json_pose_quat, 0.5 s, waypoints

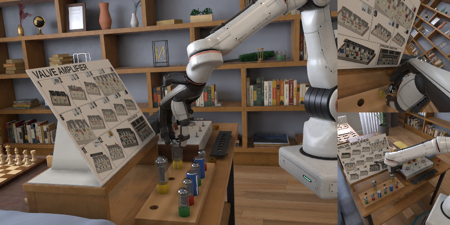R 579 38 887, 0 0 -100, 42 -91 0, 44, tips 21 34 176, 34 99 178, 9 99 178, -14 57 94, -30 55 85. Base. Camera 700 1028 1178, -10 -98 -20, -99 12 -6
{"arm": {"position": [0.579, 0.038, 0.887], "rotation": [0.001, -0.976, -0.217, 0.000], "gripper": 0.044, "thumb": [0.021, 0.034, 0.176], "index": [0.034, 0.099, 0.178], "middle": [0.009, 0.099, 0.178], "ring": [-0.014, 0.057, 0.094], "little": [-0.030, 0.055, 0.085]}, "base": [0.000, 0.000, 0.000]}

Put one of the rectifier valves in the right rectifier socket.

{"arm": {"rotation": [0.001, -0.976, -0.216, 0.000], "gripper": 0.028, "thumb": [0.021, 0.041, 0.176], "index": [0.034, 0.089, 0.178], "middle": [0.009, 0.089, 0.178], "little": [-0.030, 0.056, 0.084]}}
